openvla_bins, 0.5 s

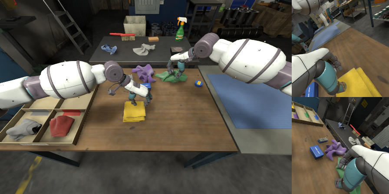R 184 -152 713, -1 64 77, -57 -64 52, 38, tips 21 29 153, 30 87 155, 5 87 154. L -33 39 657, 0 64 77, -100 2 -2, 41, tips 21 -27 153, 30 -89 154, 6 -89 155. Base. Head 0 50. Camera 1409, 0 -64 -77

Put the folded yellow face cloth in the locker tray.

128 128 128 128 128 128 81 128 128 128 128 128 128 128 128 128 130 148 151 127 125 125 88 128 128 128 128 128 128 128 128 128 128 128 128 128 128
